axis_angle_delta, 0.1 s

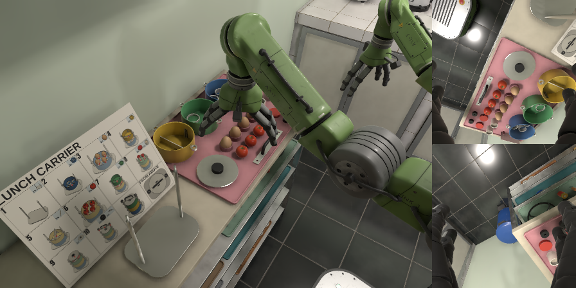R 410 -399 200, 0 1 -100, 42 91 1, 126, tips 18 -74 147, 18 74 147, -18 74 147, -18 -74 147. L 520 157 306, 0 0 -100, 85 52 0, 126, tips 18 86 139, 18 -86 139, -18 -86 139, -18 86 139. Base. Camera 186 620 859, 46 -52 -72, -75 -66 0

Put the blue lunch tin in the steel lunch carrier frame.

right position: 0.0 0.0 0.0; index: 0.0 0.0 0.0; middle: 0.0 0.0 0.0; ring: 0.0 0.0 0.0
left position: 0.0 0.0 -0.1; rotation: 0.00 0.01 1.00 26.2; thumb: 0.0 -0.1 0.0; index: 0.0 0.0 0.0; middle: 0.0 0.0 0.0; ring: 0.0 0.0 0.0
